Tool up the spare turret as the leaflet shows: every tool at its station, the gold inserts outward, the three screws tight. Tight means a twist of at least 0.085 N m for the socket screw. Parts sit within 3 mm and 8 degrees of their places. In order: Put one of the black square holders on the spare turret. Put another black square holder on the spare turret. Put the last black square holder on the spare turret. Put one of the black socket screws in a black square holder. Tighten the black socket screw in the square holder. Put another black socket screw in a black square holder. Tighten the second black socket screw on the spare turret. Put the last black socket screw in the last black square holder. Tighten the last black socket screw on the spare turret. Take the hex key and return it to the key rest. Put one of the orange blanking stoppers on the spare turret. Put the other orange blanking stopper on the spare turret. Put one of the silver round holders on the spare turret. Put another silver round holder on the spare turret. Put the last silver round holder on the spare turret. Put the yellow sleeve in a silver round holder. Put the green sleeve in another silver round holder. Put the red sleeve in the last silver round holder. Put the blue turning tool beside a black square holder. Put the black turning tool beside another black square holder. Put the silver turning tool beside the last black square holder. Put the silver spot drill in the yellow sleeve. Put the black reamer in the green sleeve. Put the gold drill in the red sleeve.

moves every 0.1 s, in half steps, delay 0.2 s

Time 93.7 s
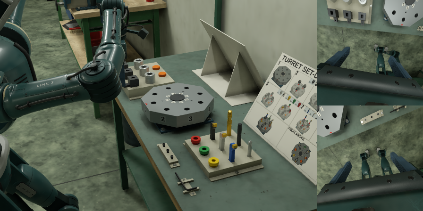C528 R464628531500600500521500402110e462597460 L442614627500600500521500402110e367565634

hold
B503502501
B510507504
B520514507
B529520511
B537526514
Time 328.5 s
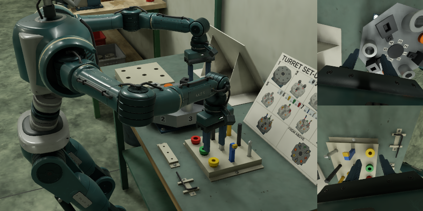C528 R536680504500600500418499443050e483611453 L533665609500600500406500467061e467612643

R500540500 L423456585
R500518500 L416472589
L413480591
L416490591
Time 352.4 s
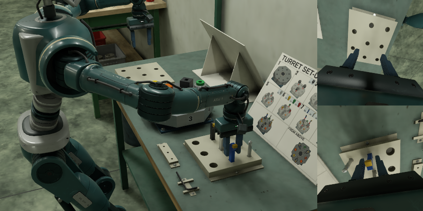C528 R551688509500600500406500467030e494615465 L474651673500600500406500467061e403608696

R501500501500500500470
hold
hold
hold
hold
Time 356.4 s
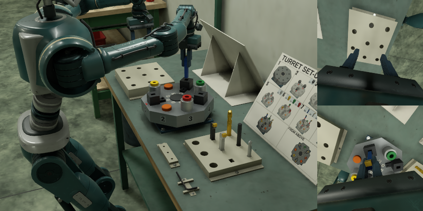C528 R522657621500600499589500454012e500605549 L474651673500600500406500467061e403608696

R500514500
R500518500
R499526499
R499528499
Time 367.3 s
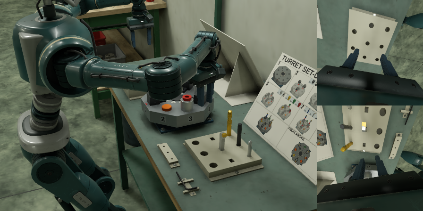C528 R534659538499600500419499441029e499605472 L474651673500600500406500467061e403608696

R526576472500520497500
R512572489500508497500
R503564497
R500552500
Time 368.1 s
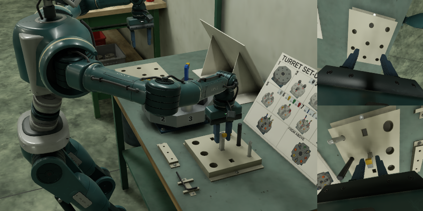C528 R546687526500600500406500467029e498615471 L474651673500600500406500467061e403608696

hold
R500500500500500500470
R500500497
hold
hold
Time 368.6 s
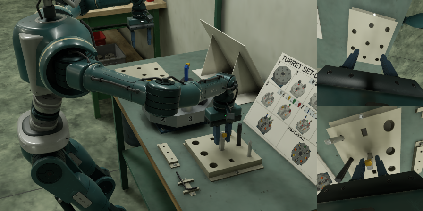C528 R546688526500600500406500466024e498615471 L474651673500600500406500467061e403608696

hold
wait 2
R500486500
R500470500
R500448506500498500500
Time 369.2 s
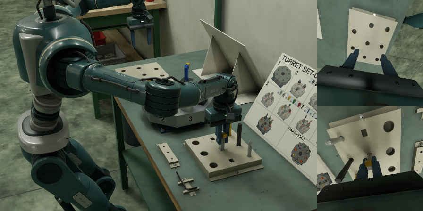C528 R546688526500600500406500466012e498615470 L474651673500600500406500467061e403608696

R497434514500494500500e504470502
R492426546500484500500
R484426579500472500500
R479432603500464500500
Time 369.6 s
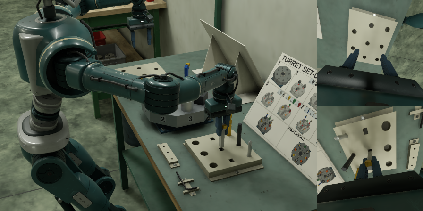C528 R545678527500600500407500464012e498611470 L474651673500600500406500467061e403608696

R478440613500462500500
R477446618500460500500e533474587
R479452620500458500500e529476594
R477458621500456500500e523480600
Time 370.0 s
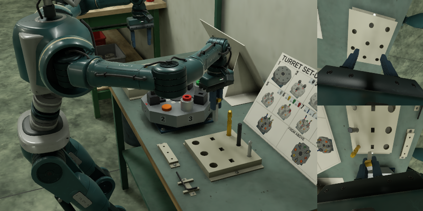C528 R541663547500600500418500443012e504606482 L474651673500600500406500467061e403608696

R475466618501458501500e516484601
R476482611501462501500e509492596
R481500593501468499500e504500582
R487516559501478499500e500504552
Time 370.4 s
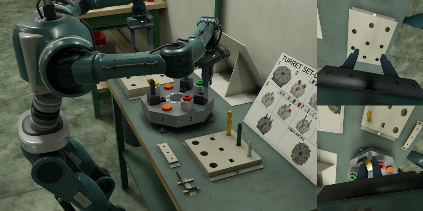C528 R536654573499600500440499420012e509602504 L474651673500600500406500467061e403608696

R495522527501490499500
R498516507
R500506500500500500500
hold
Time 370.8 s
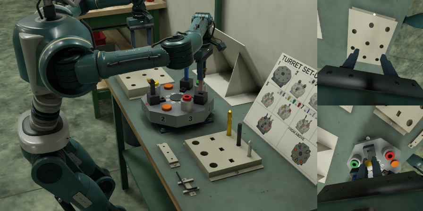C528 R533656587500600500455500411012e510602516 L474651673500600500406500467061e403608696

hold
R500504500
R500510500500498500500
R500514500
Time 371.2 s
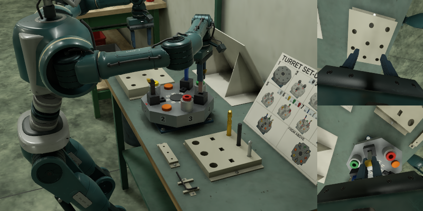C528 R533657587499600500455500411012e510603516 L474651673500600500406500467061e403608696

R500518500
R499524501
R499528501
R500524500
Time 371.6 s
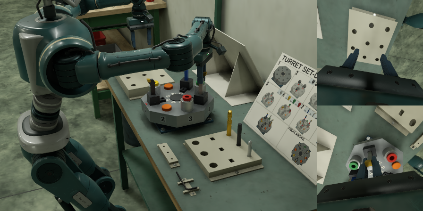C528 R533660588500600500456500410012e510604516 L474651673500600500406500467061e403608696

R500518500
hold
hold
hold
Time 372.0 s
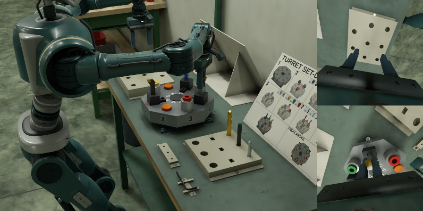C528 R533666588499600500456500410012e510607517 L474651673500600500406500467061e403608696

R500500500500500500515
R500500500500500500514
hold
hold
hold
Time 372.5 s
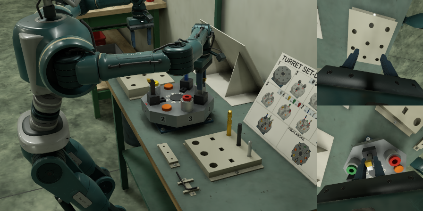C528 R533666588500600500456500410025e510607517 L474651673500600500406500467061e403608696

hold
R500486500
R500468500
R500448500
R502436496500500500505
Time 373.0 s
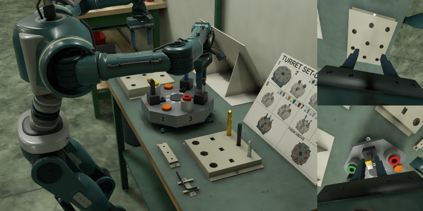C528 R533664588499600500456500410026e510607517 L474651673500600500406500467061e403608696

R507436482500498500500
R516448459500496500500e498470469
R531472429500492500497
R546496401500490500500
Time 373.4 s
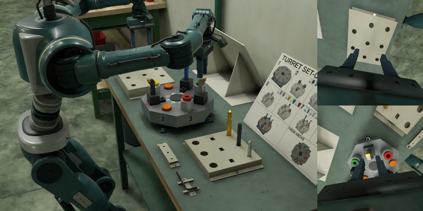C528 R534651585500600500457500410031e510601515 L474651673500600500406500467061e403608696

R555514387500488500500
R555522384500486500500
R554528385500486500500e486512428
R554534385499488501500e484512437
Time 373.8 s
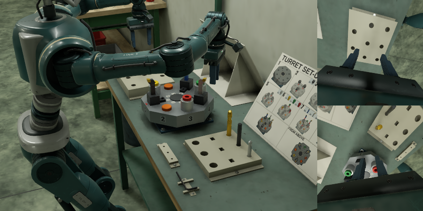C528 R544651564500600500464500407028e509601500 L474651673500600500406500467061e403608696

R554538385499488501500e483516444
R551544388500488500500e484518452
R549550392499488499500
R546556398499488499500
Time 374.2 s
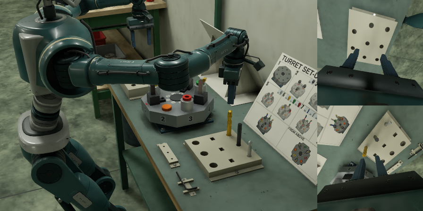C528 R556658539499600500473500404028e505604486 L474651673500600500406500467061e403608696

R539570413500490500500
R531580431500494500500
R518578461499496499500
R506566486
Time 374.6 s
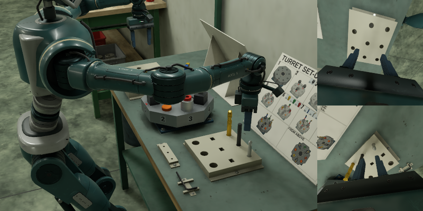C528 R565672518499600500481500402028e503610478 L474651673500600500406500467061e403609696

R500550500
R500536503
R501520501
hold
